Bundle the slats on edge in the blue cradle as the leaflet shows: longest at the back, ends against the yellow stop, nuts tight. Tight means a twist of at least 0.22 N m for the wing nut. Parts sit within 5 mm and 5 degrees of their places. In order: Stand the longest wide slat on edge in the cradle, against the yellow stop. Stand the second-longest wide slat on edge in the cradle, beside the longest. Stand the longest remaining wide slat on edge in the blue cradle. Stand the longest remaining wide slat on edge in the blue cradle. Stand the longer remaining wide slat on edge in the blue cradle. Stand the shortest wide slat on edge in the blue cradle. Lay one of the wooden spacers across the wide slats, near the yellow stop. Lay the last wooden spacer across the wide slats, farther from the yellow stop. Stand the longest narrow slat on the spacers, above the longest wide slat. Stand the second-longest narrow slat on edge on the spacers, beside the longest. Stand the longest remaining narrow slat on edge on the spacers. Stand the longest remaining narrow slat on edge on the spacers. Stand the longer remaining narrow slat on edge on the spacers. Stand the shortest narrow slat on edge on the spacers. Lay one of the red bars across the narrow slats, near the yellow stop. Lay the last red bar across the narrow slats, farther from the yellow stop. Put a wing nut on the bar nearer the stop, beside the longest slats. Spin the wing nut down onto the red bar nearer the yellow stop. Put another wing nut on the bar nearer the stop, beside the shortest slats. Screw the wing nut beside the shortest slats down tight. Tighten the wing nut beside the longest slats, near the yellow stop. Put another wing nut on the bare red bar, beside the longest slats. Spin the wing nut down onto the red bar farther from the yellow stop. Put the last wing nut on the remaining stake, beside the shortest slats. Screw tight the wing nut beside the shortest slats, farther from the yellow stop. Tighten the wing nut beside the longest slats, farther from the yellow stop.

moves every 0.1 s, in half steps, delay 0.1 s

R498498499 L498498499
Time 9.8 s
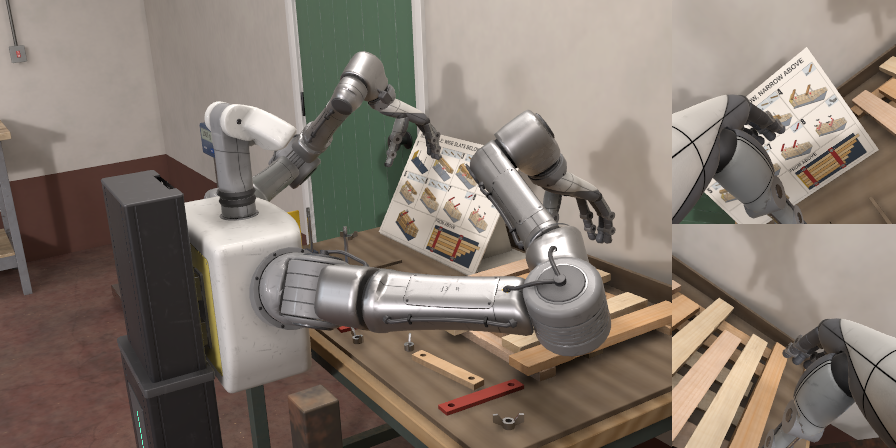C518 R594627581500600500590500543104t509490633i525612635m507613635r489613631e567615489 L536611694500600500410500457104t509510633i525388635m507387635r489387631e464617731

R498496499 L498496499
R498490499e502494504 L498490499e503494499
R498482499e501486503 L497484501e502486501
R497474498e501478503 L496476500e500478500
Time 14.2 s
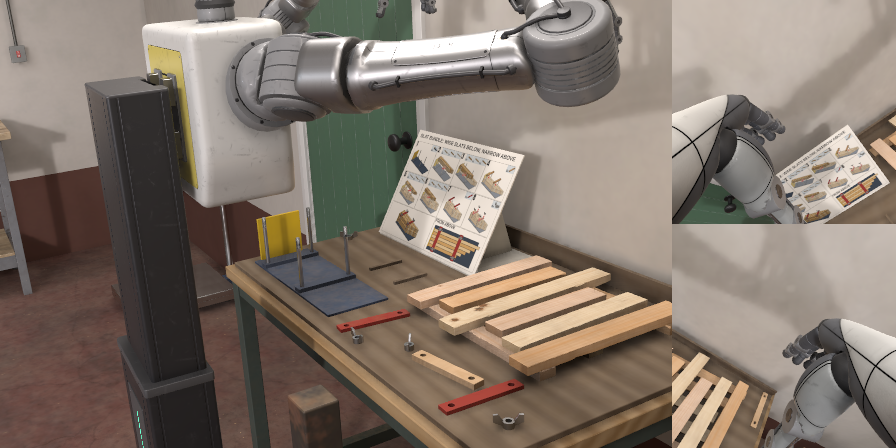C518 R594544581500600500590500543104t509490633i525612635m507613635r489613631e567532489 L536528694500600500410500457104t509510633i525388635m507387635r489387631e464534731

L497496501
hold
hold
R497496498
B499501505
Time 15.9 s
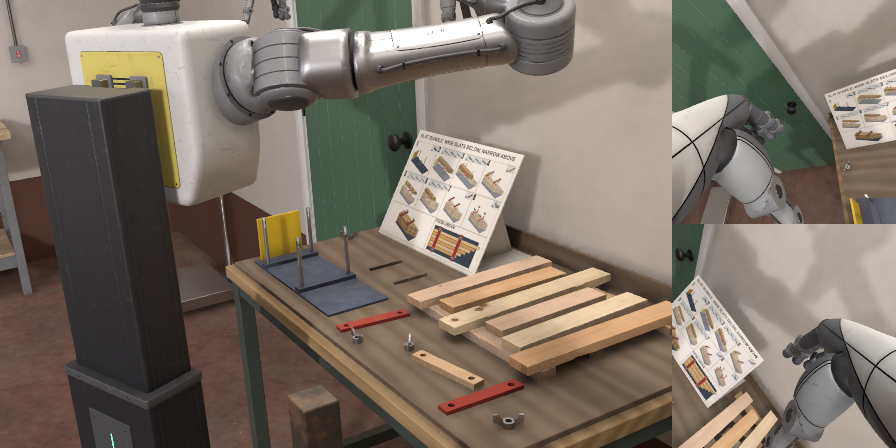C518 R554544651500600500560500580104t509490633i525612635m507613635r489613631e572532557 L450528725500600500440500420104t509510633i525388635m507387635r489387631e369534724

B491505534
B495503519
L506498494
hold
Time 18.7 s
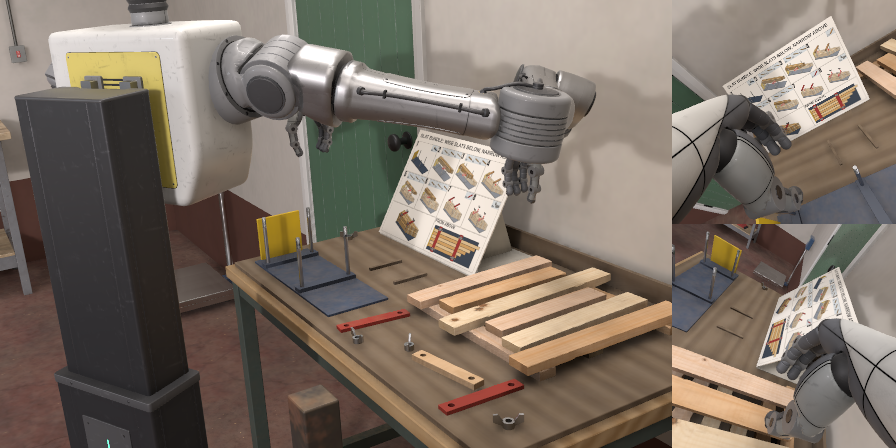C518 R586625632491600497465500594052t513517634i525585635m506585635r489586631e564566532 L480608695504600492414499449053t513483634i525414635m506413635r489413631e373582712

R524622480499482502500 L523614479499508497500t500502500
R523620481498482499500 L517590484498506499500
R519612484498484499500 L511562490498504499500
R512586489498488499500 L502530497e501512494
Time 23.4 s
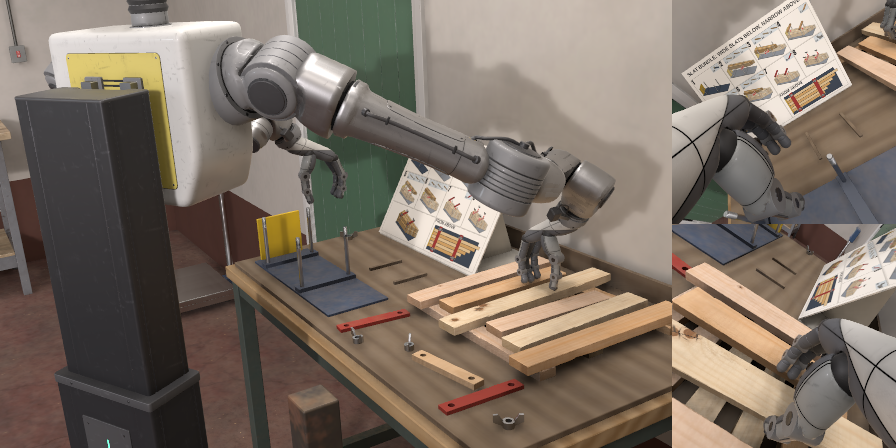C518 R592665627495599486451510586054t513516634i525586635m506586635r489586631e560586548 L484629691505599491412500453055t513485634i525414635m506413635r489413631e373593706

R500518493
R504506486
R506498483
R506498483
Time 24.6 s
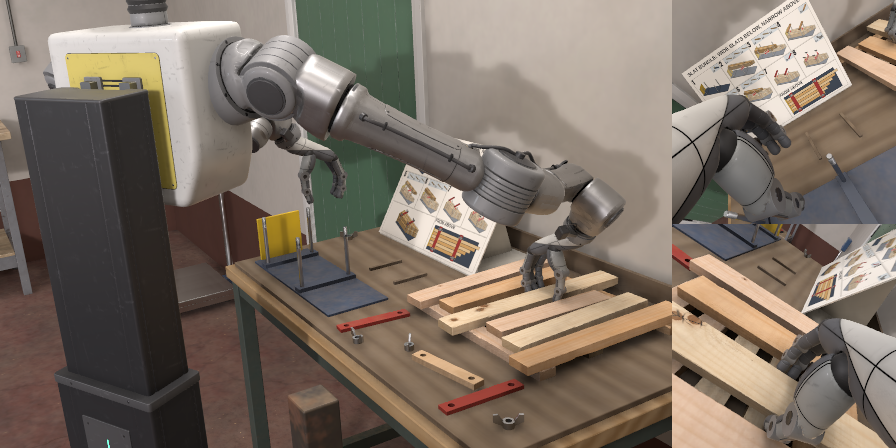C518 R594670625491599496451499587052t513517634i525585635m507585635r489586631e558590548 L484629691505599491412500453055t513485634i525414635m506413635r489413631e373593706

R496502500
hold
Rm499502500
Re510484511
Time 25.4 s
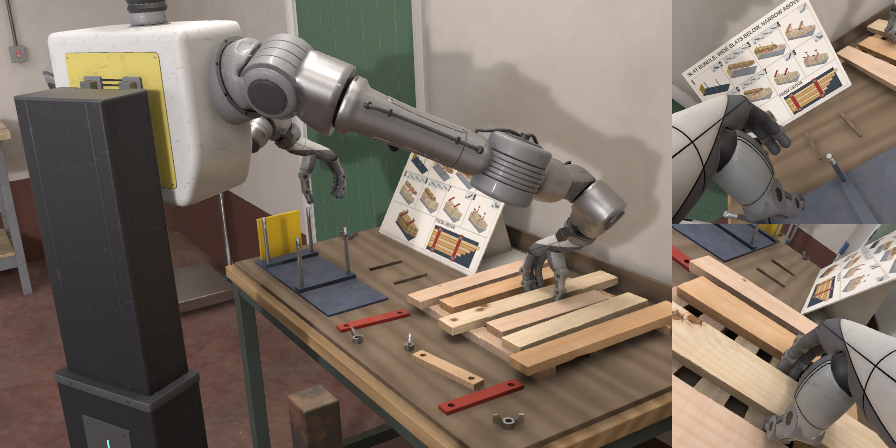C518 R594670625490599496451499587053t513516634i525585635m506585635r489586631e562581549 L484629691505599491412500453055t513485634i525414635m506413635r489413631e373593706

Rt500503500i500497500m500498500r500496500 L501498498
R498502499t501505500i500495500m500496500r500495500 L505496496499498502500
R497502498i500495500m500495500r500495500 L510494495497496505500
Rt500499500i500495500m500495500r500495500 L517492492494496506500
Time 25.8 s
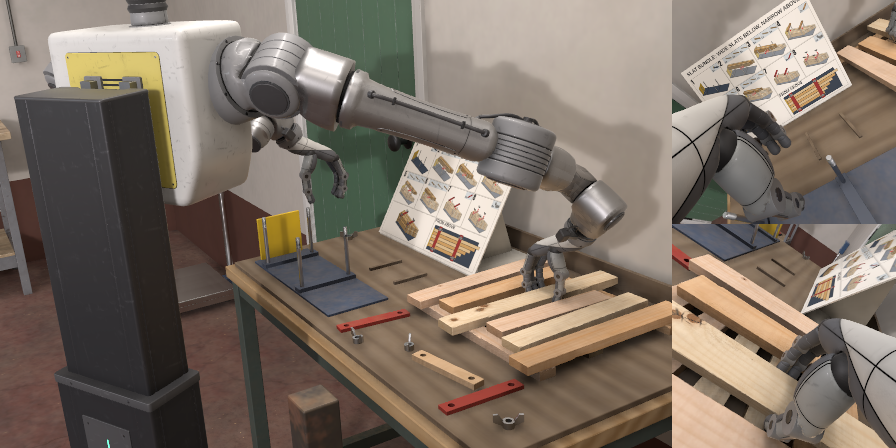C518 R594671625490599496451499587048t513518634i525582635m507582635r489582631e563578550 L485628691503599490412498452055t513485634i525414635m506413635r489413631e376593706

Rt500499500i500501500m500495500r500495500 L524490489493494507500
Rt501508499i500496499m500499499 L528488485491494511500
Rt502523496i499490498m500497499 L534488483490492513500
R498496499t503535491i499483496m500494498r500496499 L541486483489490514500
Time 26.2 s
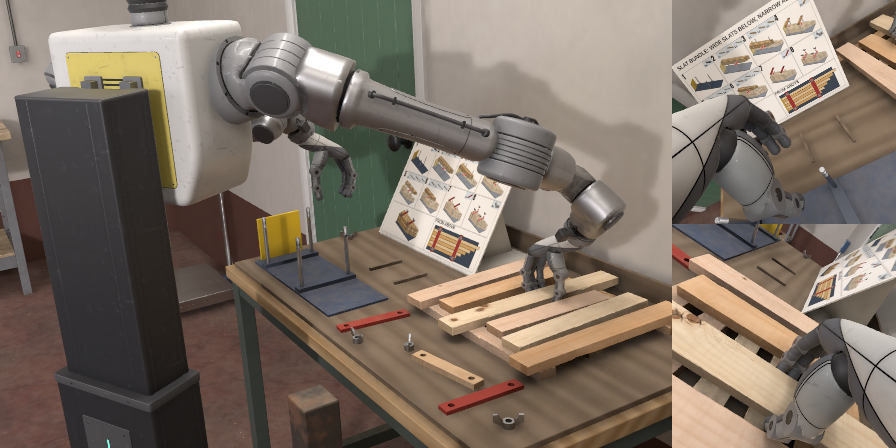C518 R594671625491599495451500587046t513518634i525581635m507580635r489579632e563577550 L491626688497599483415488448055t513485634i525414635m506413635r489413631e386591707

R498482499t503536490i498482496m500491498r500494499 L546484479489488517500
R496458500t503535490i498480495m500490497 L550482477488488519500
R489440503500508500500t503534490 L550482477487486518500
R476434509503526499500t503534490 L550482477485486517500
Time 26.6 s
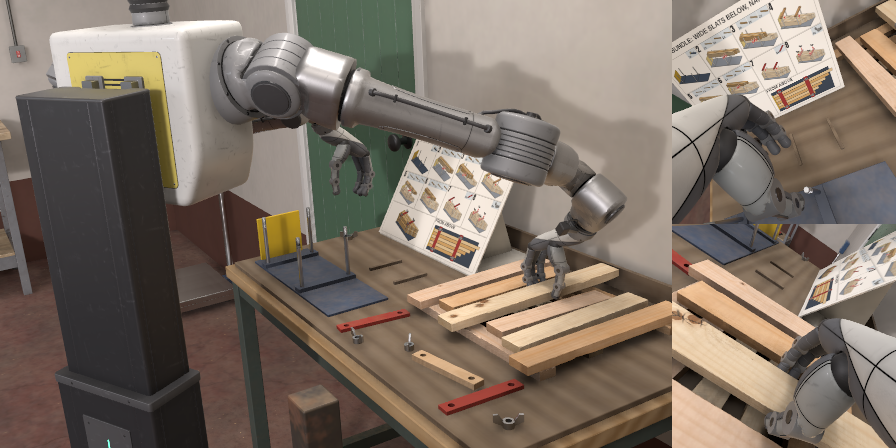C518 R593664625491599495453500588044t514520634i524581635m507580635r489579632e565573546 L502624683486595473423472443055t513485634i525414635m506413635r489413631e404587705

R465440514503544499500t503534490 L550482477487488518500
R456446518504556500500t503534490 L551482478487488518500
R453456518507558500500t503534490e505434458 L545484481488488516500
R459464517507552500500t503534490e504444472 L533488485490490513500
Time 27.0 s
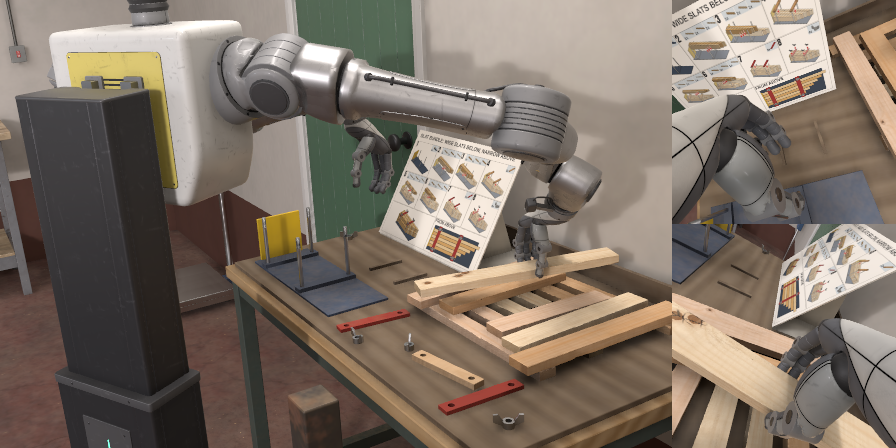C518 R586654628491600501487498599044t514520634i524581635m507580635r489579632e566559534 L512620678476589462433457440055t513485634i525414635m506413635r489413631e420582700

R462466516506544501500t503534490e495480471 L526490488494492510500e544476485
R455468519506540501500t503534490e480532457 L524490489493494507500e541474488
R448468519510544499500t503534490e464578445 L522490488494494506500e536468492
R445466520512548496500t503534490 L519492488496494507500e535464493
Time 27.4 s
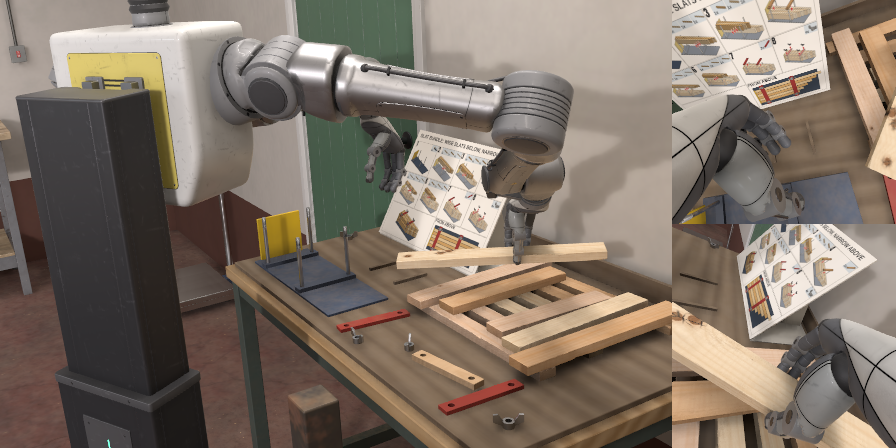C518 R578647633492599507518494598044t514520634i524581635m507580635r489579632e562562525 L518619676472585455439449440055t513485634i525414635m506413635r489413631e428577698

R431462528520550491500t503534490 L518492490496494507500e535462493
R413458538529552487500t503534490i499480496 L517492492494496506500e531468491
R394456545538548481500t502534490 L513494494495496504500e526472493
R380456550546540472500t502534490 L509494496498496503500e520476494
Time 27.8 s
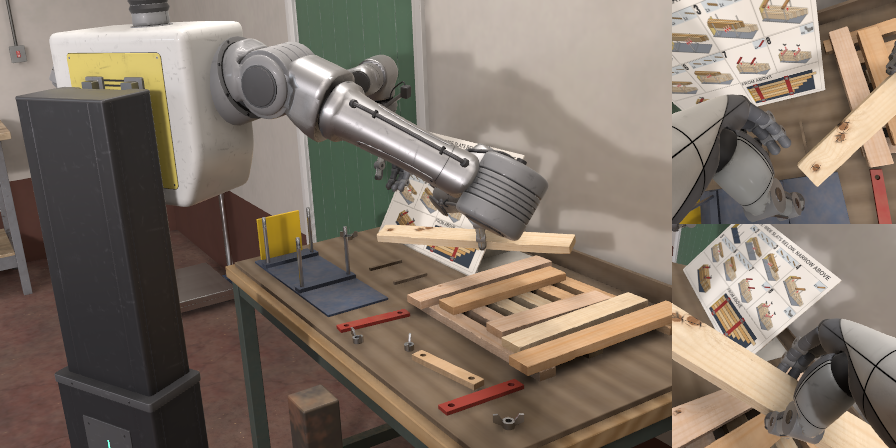C518 R561639640505596526549474583044t514520634i525580635m507580635r489579632e544594517 L522617674469582451444443440055t513485634i525414635m506413635r489413631e433570697

R373462553552528466500t502535490r500493498 Le514484497
R371470552552518462500t502535490 L498496499
R378476549549512462500t502535490
R389480546545508465500t502535490r500494499e278586546
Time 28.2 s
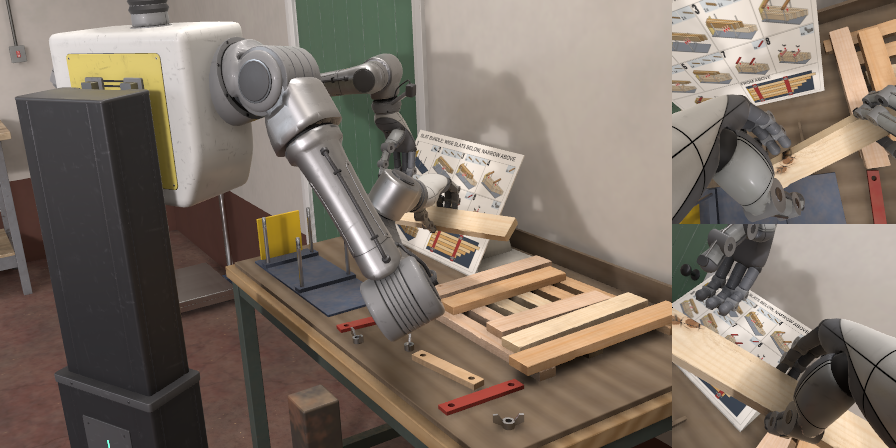C518 R538631652534576555549436558044t513519634i525580636m507580635r489579631e502629524 L523617673469581451445443439055t513485634i525414635m506413635r489413631e435568697

R409486537535506470500t502535490r500495499e317550541
R433496529524502480500t502535490e389522530
R461500518515500488500t502535490e459508517
R483502508t502535490
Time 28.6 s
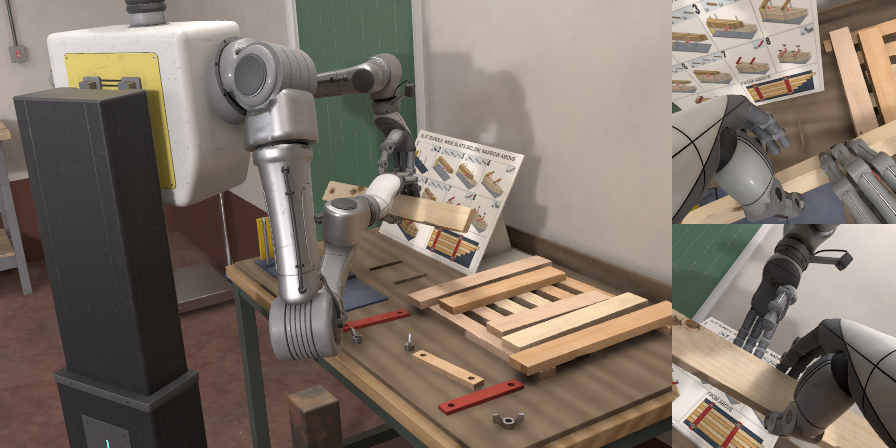C518 R524628658547558567539419543044t513519634i525580636m507580635r489579631e477635529 L523617673469582451445443439055t513485634i525414635m506413635r489413631e435568697

Rt502535490m499491498
Rt502535490
Rt502535490
Rt502535490
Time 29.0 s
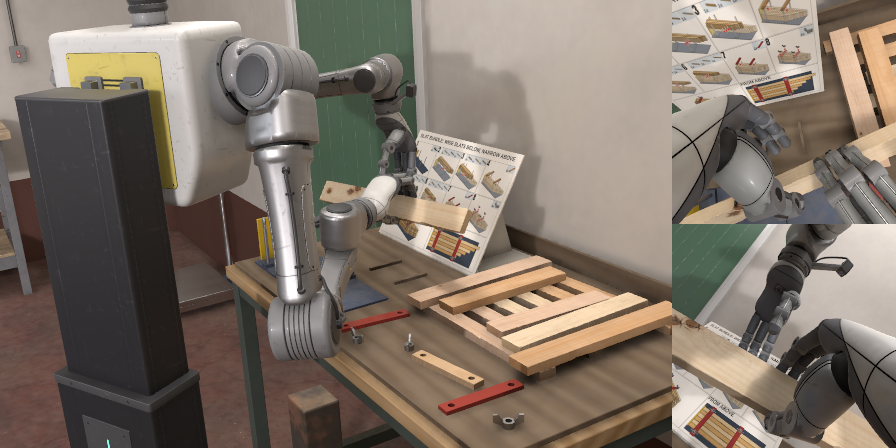C518 R524628659547557567539418543044t513519634i525580636m506580635r489579631e477635529 L523617673469582451445443439055t513485634i525414635m506413635r489413631e435568697

Rt502535490
R496500500t502535490 L496498500
Rt502535490
Rt502535490
Rt502535490
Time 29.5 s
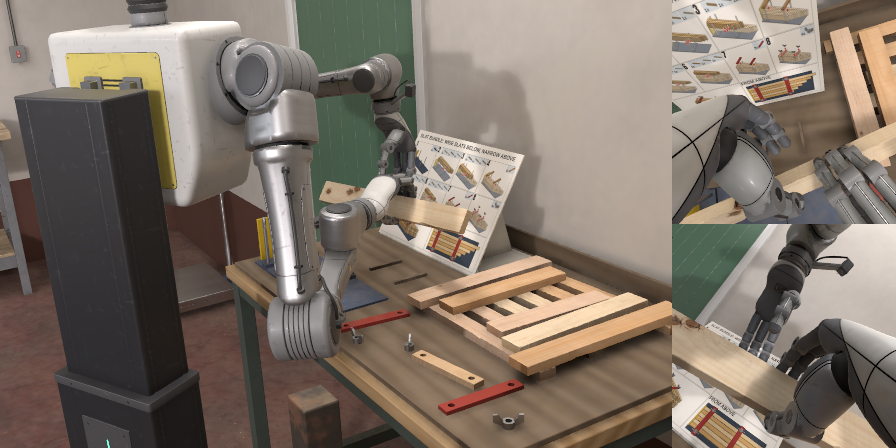C518 R524629659547557567539418543044t513519634i525580636m506580635r489579631e477635529 L523617674469582451445443439055t513485634i525414635m506413635r489413631e435568697

Rt502535490 L497498498
Rt502535490 L495500497498502499500t500498500i500502500m500502500r500502500
Rt502535490 L494516491497508501500t501495500i500505500m500505500r500505500
Rt502535490 L490532486497514501500t501491500i500508500m500509500r500508500
Rt502535490 L484538483499512502500t502489500i500510500m500510500r500510500
Rt502535490 L483530485500506500500t502490500i500511500m500511500r500511500
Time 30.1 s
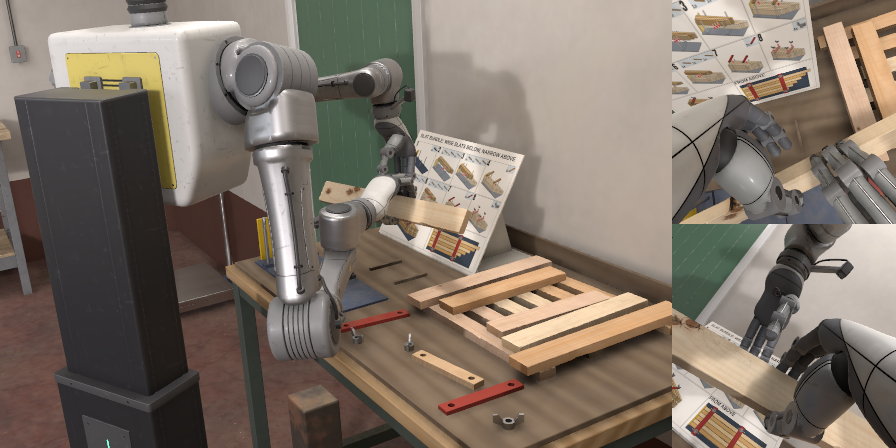C518 R524629659547557567539418543044t513519634i525580636m506580635r489579631e477635529 L521622672466581452442442444043t514479634i525420635m506420635r489419631e434572696

Rt502535490 L487516490t502491500i500511500m500511500r500512500
Rt502535490 Lt501491500i500512500m500511500r500512500
Rt502535490 Lt501491500i500505500m500505500r500505500
Rt502535490 Lt500498500i500503500m500505500r500505500
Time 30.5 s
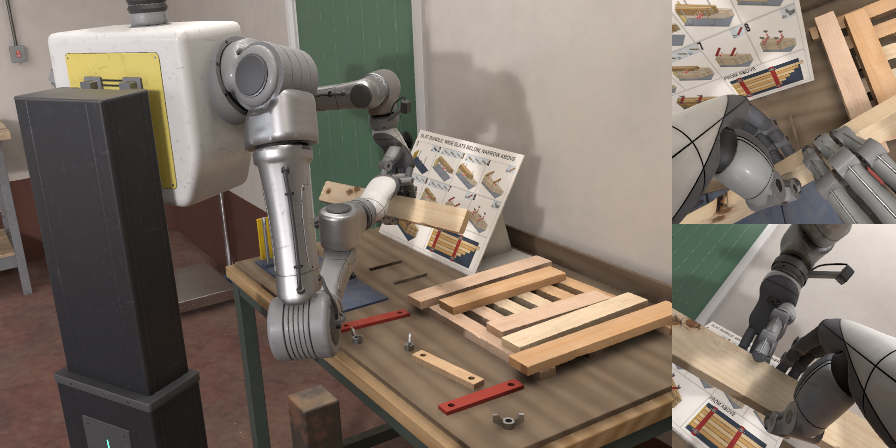C518 R523628659547557567539418543044t513519634i525580636m506580635r489579631e477635529 L520625670465581452441442444018t516467634i525433636m506433636r489433632e433573696

Rt502535490 Lt500502500i500502500m500501500
Rt502535490 Lt501490497i499509497m500505498r500507500
Rt502535490 Lt502477491i498515494m500507496r500504498
Rt501535490 Lt503468486i497519492m500510495r500506498
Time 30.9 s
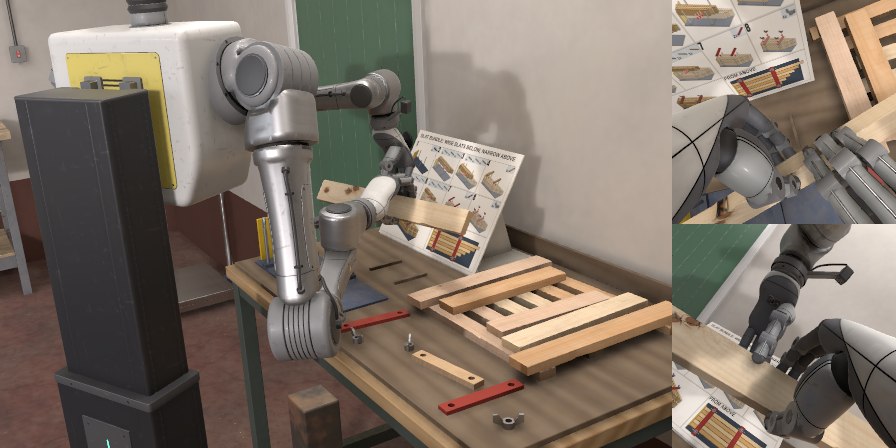C518 R523628659547557567539418543044t513520634i525580636m506580635r489579631e477635529 L520625670465581452441442445015t516466634i525435635m506435635r489437632e433573696

Rt501535490 Lt503469487r500507497
Rt501535490 Lt503470488i498519493r500505498
Rt501535490 Lt503470488r500506498
Rt501535490 Lt503470487m499509497
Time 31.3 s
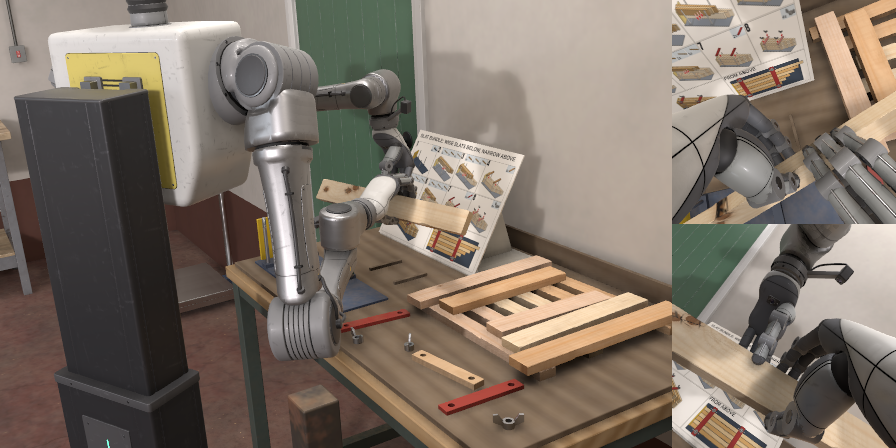C518 R524628659547557567539418543044t513520634i525580636m506580635r489579631e477635529 L520625670465581452441442445012t516464634i526436635m507436635r489437631e433573696

Rt501535490 L497498498t503470488i496518493
Rt501535490 Lt503472488i496517493m499508497
Rt501527494i499485497m500493499r500496499 Lt502475490i496515494m499507497r500505498
Rt500509499i500495500m500498500r500499500 Lt502476491i497514494m500506497
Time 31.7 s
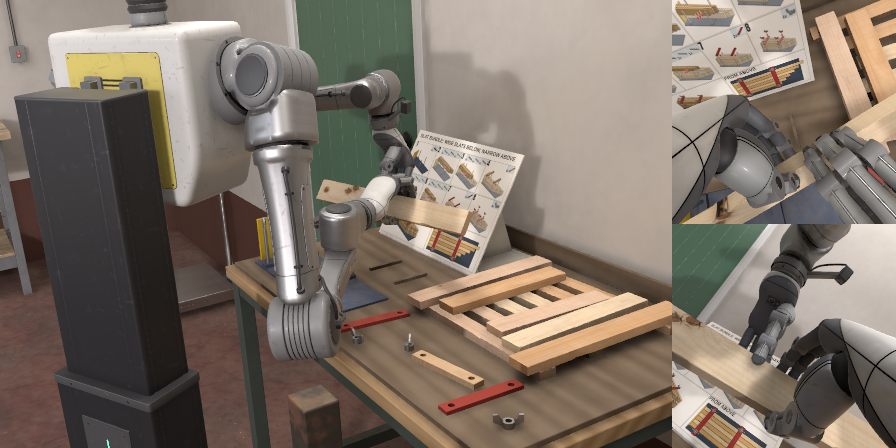C518 R523628659547557567539418543044t513519634i525580636m506580635r489579631e477635529 L520625670465581452441442444013t516465634i525436635m506436635r489437632e433573696

R497496498t500499500i500501500m500501500r500501500 Lt502477492
R495496497 Lt502478492i498514495
Ri500501500m500501500r500501500 Lt502477491
R495496497t500500499i500501500m500501500r500501500 Lt502475490i498515494
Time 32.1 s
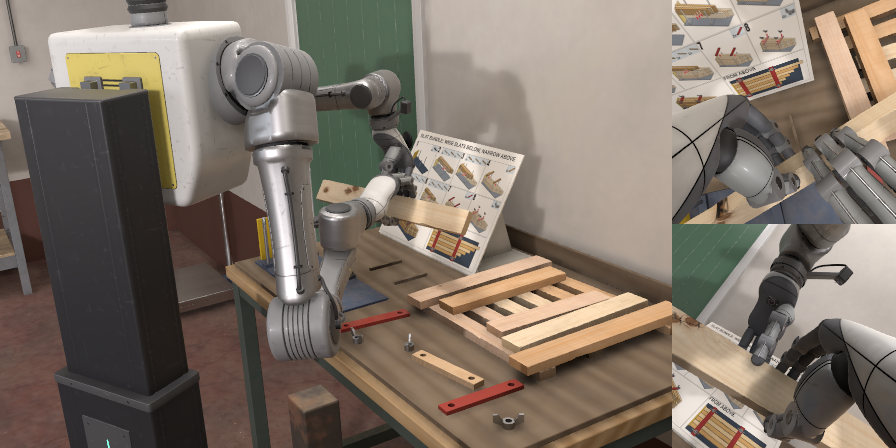C518 R523628658547557567539418543048t513517634i525582636m506581635r489580631e477635529 L520625670465581452441442445013t516465634i524436635m507436635r489437631e433573696

R494494494t500498500i500503500m500503500r500503500 Lt502474490i498516494
R489484479t499496500i500505500m500505500r500506500 Lt502473489i498517493m499507497
R489474460502502501500t500497500i500503500m500504500 L494496501t502472489
R507470439501508506500t500500499m500502500 L480492513t502472489
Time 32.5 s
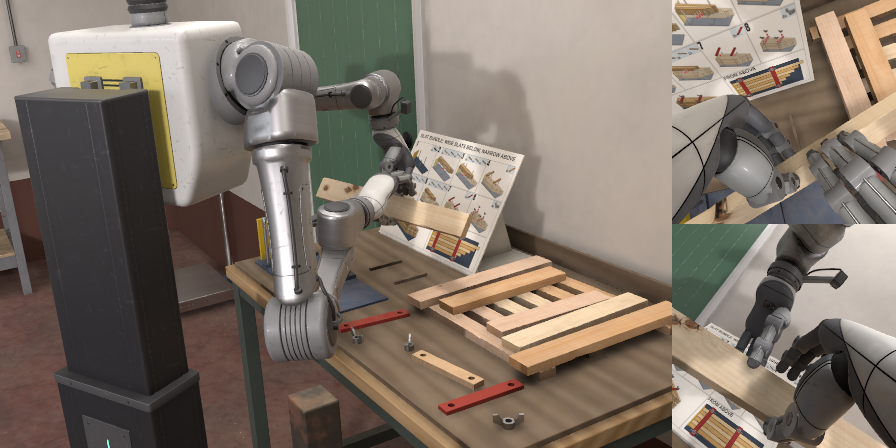C518 R522625654547557567539418542056t513513634i525586636m506586635r489585631e475634525 L520625670465581452441442445013t516465634i525436635m506436635r489437631e433573696

R531472423501516510500t500502500 L464486527t502472489
R555476412502524513500e488482455 L451486538502502497500t502473489
R570478402502528515500e495480455 L444488541505506492500t502473489
R578478398503530518500e498480458 L435500537515512479500t502474489
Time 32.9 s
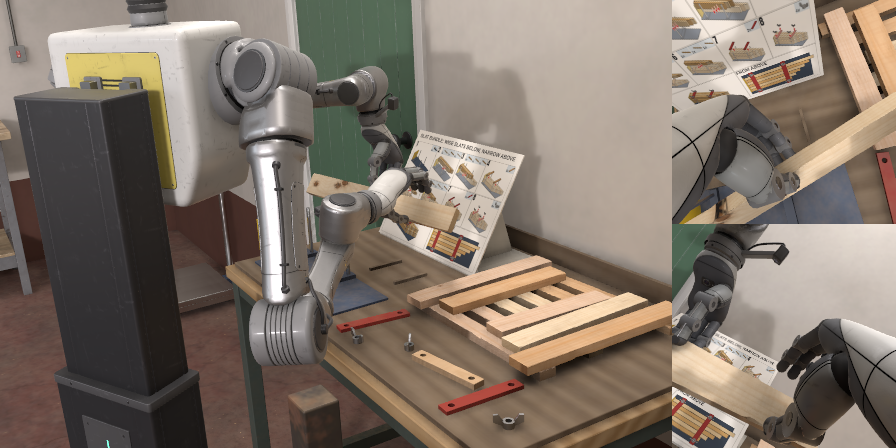C518 R533621636550561561552422535054t513515634i525586636m506586635r489586631e472630515 L511623677467583455438445444013t516465634i525436635m506436635r489437631e424574702

R580478397503534518500e501482465 L424512531523516467500t501474489
R580480397502536520500e504486474 L415520527527520460500t501474489
R582486398501538522500e508492484 L411522525528522459500t501473489
R586498400503544525500e512500500 L417524524527520460500t502472488
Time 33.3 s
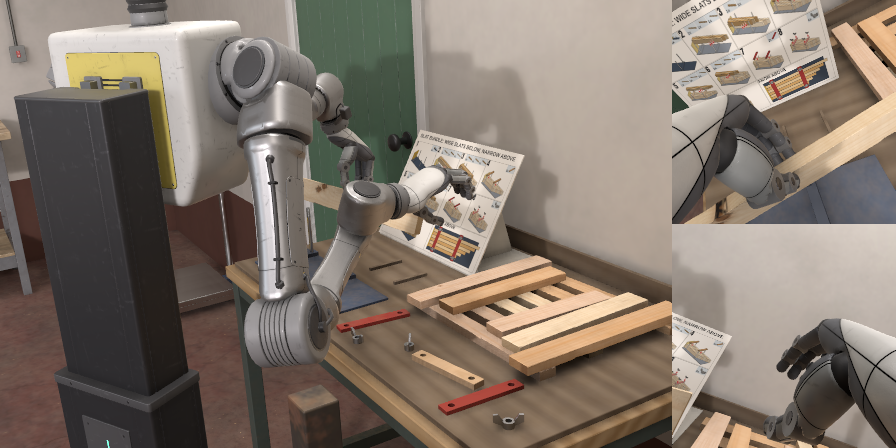C518 R550617615553568550570431519054t513515634i525586636m506586635r489586631e473626507 L496627684486596476420475446013t516465633i525436635m506436635r489437631e397581710

R590510405502550527500e516510519 L425522522524518465500t502471488i498518493
R588524416503554530500e520524543 L446516516518514476500t502471488
R583534427502556532500e525534565 L466512509511510483500t501471488
R576544441503556533500e530538585 L485506505t501472488i496517493
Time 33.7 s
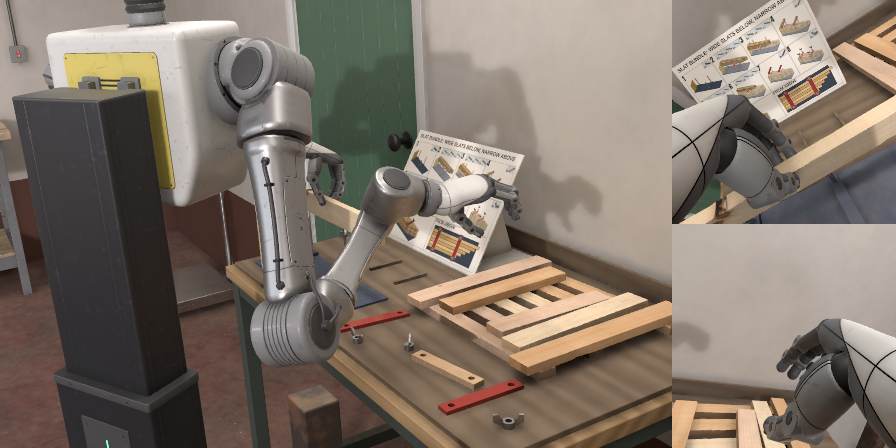C518 R568622596552579534585448490054t513515634i525586636m506586635r489586631e477629513 L485631688504599490412499453013t516465633i526436635m506436635r489437631e376588710

R569550453502556534500e535538599 Lt501473489i496516493
R563554459502556534500e542534606 L498498499500500500500t501474490i497516494
R560556464502556534500e548528608 L498498499t501474489
R559558466502558534500e557518606 Lt501473489i498517493
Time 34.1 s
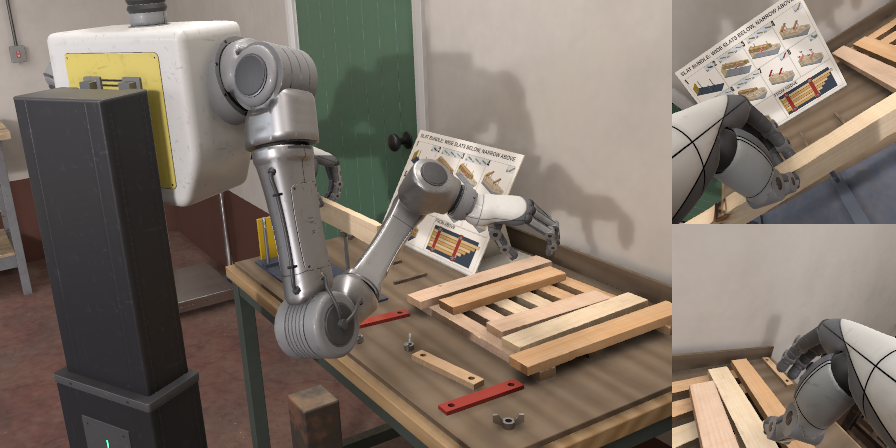C518 R582634587541590518585471456054t513515634i525586636m506586635r489586631e484635532 L484631689505599490411500454013t516465633i525436636m506436635r489437631e374588709

R559558466502556534500e564510601 Lt501473489
R560558464502556534500e570500595 Lt501474490m500506498
R560558464501554533500e577492588 Lt501474490
R559556466502552532500e579484577 Lt500474490
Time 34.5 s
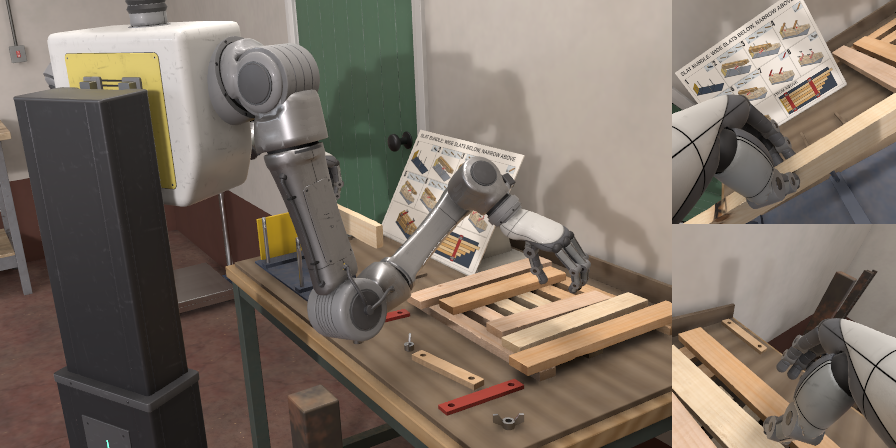C518 R594647579522597508566491425054t513515634i525586636m506586635r489586631e497636551 L484631689505599490411500454013t516465633i524436635m506436635r489437631e374588709

R555554468502546527500 Lt500474490i498516494
R537546478500532519500 Lt500474490
R517536487501518510500 Lt500475491
R504520493 Lt500475491i498515494
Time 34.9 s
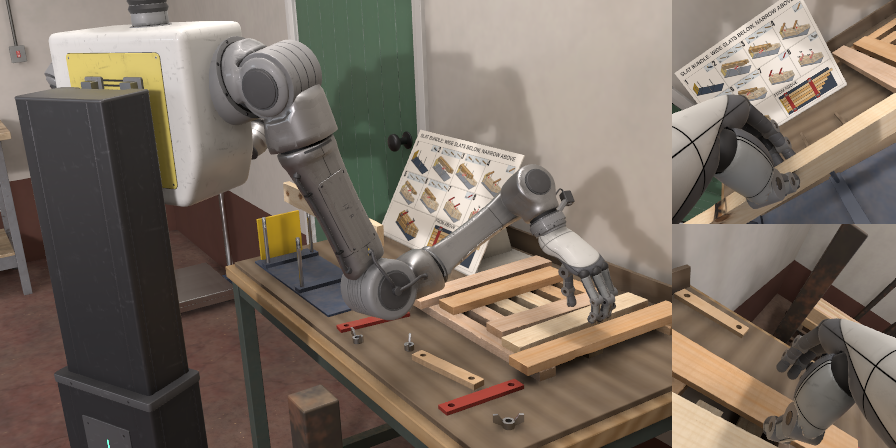C518 R602658575509599506547501412054t513515634i525586636m506586635r489586631e508633560 L485631689505599490411500454013t516465634i524436636m506436635r489437631e374588709

R499506497500502500500 Lt500476491
Lt500476491m500505498r500504499
Lt499477491
Lt499477491
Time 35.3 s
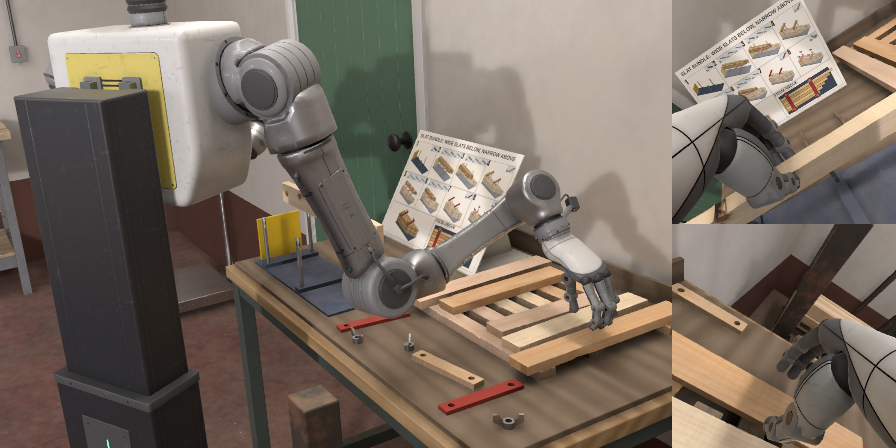C518 R602659575509599506546501411054t513515634i525586636m506586635r489586631e508633560 L484631689505599490411500454013t516465634i524436636m506436635r488438631e374588709

Lt499476491i499515494
R498496499 L498498499t499476491
Lt499475491
L498498499t499475490r501505498
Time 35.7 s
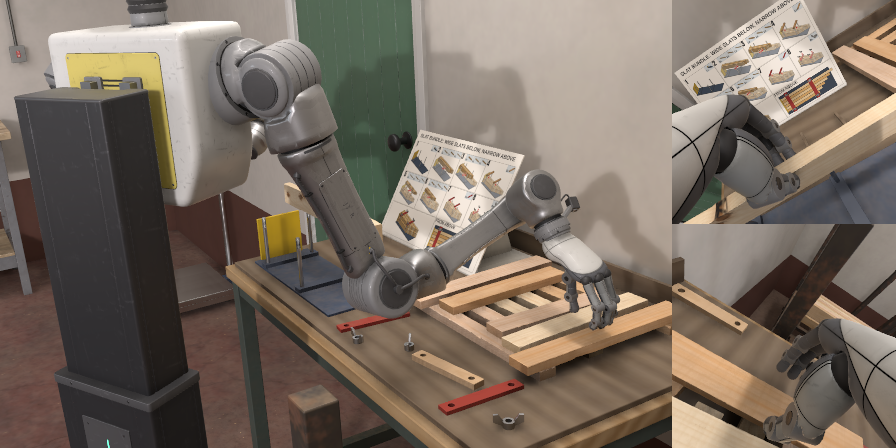C518 R602659575509599506546501411054t513515634i525586636m506586635r489586631e508633560 L485631689505599490411500454013t516465634i525436635m507436635r488437632e374588709

Lt499475490
Lt499476491
R498498499 Lt499476491
R498510499 L498506499500502500500t499475490
R501532498498500499500 L499522502498506499500t499475491
R498544499 L498538503499506497500t499475491
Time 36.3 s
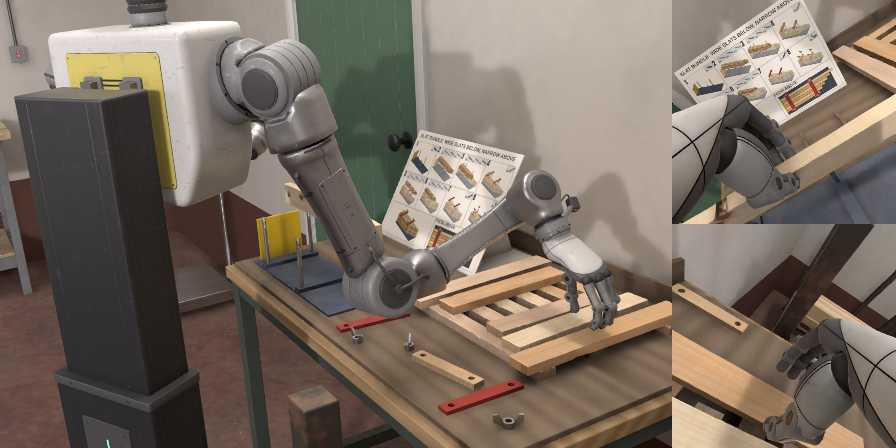C518 R602660574509599505546501411054t513515634i525586636m506586635r489586631e507633560 L485633689505599490411500455013t516465634i525436635m507436635r489437631e374589709

R498538499 L498548503499504497500t499475491
R497528498 L497554501t499476491
R497524498 L497554501t499476491i498514495e500522486
R498520499 L497554501500500500500t499476491
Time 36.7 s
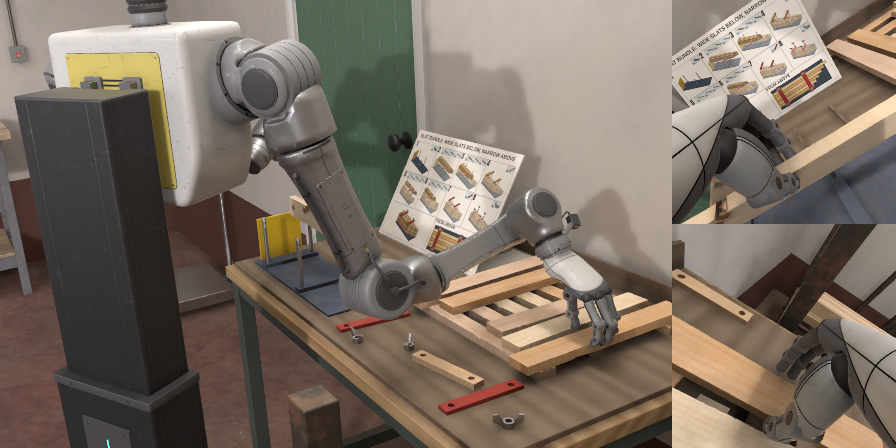C518 R603668574509599505546500411053t513516634i525586636m506586635r489586631e506634560 L485643690505599489410500457013t516465634i525436635m507436635r489437631e373594706

L498554503t499476491
R497500501 L499556502t499476491
L497554501t499477491i498513495r499504498
L498544503t499477491m500504498
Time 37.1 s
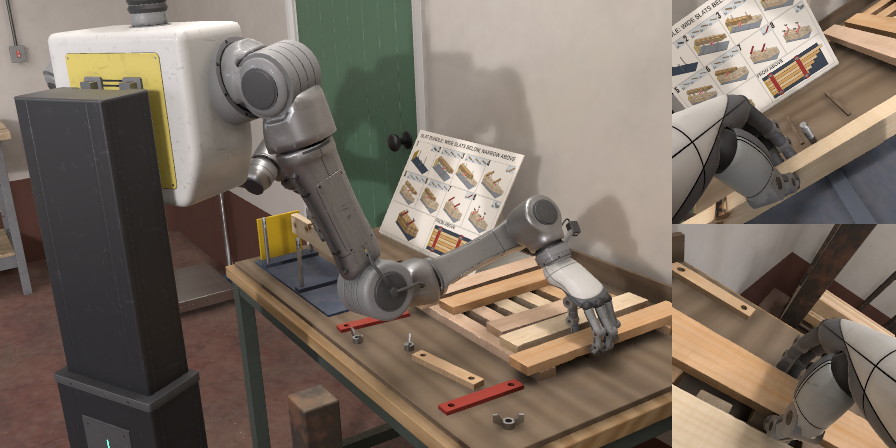C518 R603671574509599505546500411053t513516634i525586636m506586635r489586631e505634560 L485655690505599489410500457013t516465634i525436636m507436635r489437631e372600702

L499532506t499477492
L501520506t499477492
L501514506t499476491i497514494m499505498
L500508507t499476491
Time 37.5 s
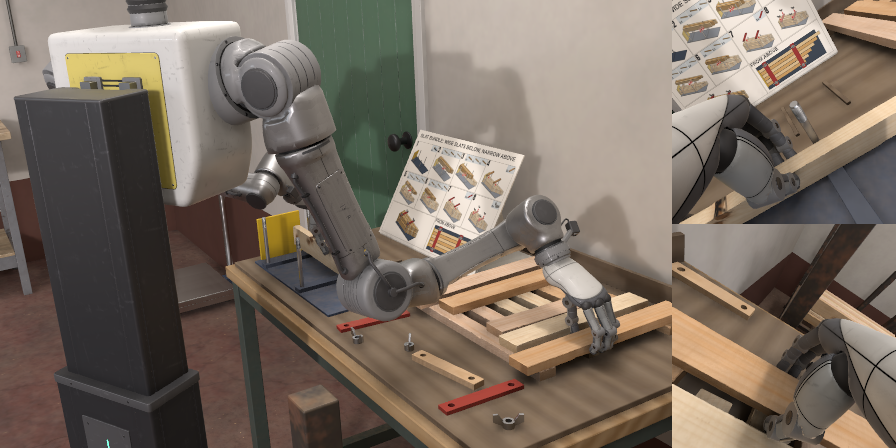C518 R602670574509599505546500411053t513516634i525586636m506586635r489586631e505634560 L486662691505599489410500457013t516465634i526436636m507436635r488437631e373602700

Lt499476490r501503499
Lt499472489i498515494m500506498r501504499
Lt500470487i498517493
Lt500469487r500505498
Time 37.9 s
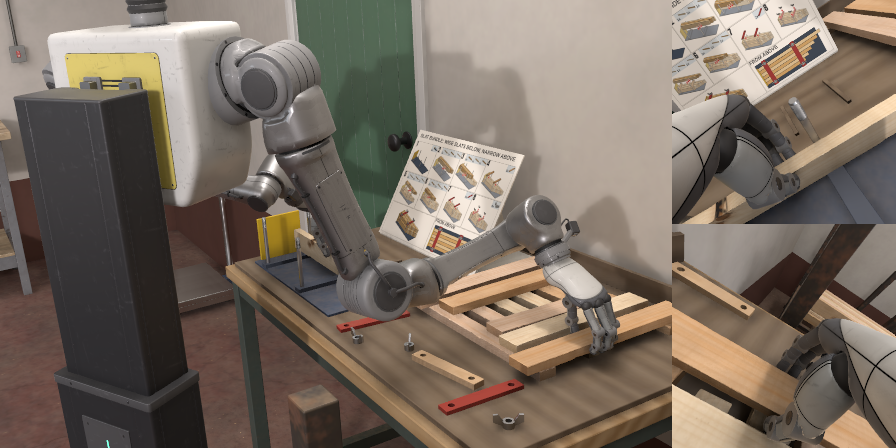C518 R602670574509599505546500411054t513516634i525586636m506586635r489586631e506634560 L486663692505599489410500457013t516465634i525437635m506437635r489437631e373602700

Rt501503500i500496500m500496500r500496500 Lt499484495i499509497m500503499r500502499
R498500499t501505500i500495500m500495500r500495500 Lt500501500i499500500m499500500r500499500
Ri500494500m500495500r500495500 L496498502i499499500m500499500
Rt500499500i500494500m500495500r500495500 Li499499500r500499500
R497496501t500506499i500496499m500498499r500494500 L497496501t500500499i500499500m500499500r500499500
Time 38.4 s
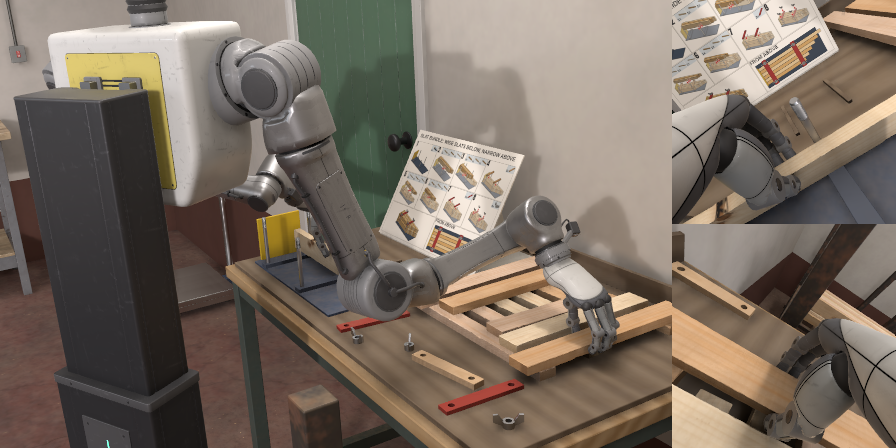C518 R603671574509599505546500411047t513518634i525581636m506581636r489581631e506634560 L486663692505599489410500457017t516468634i525435635m506435635r489436631e373602700

Rt501520497i499490498m500495499r500498499 Li500499500m500498500r500498500
Rt503534492i499485496m500493498r500496499 L497492498t499504500i500495500m500495500r500495500
Rt504536490i498483496m500492498r500495499 L492488497t499508500i500491500m500490500r500489500
R497482498t504536489i498480495m500489497r500495499 L492480497t498511501i500488500m500488500r500489500
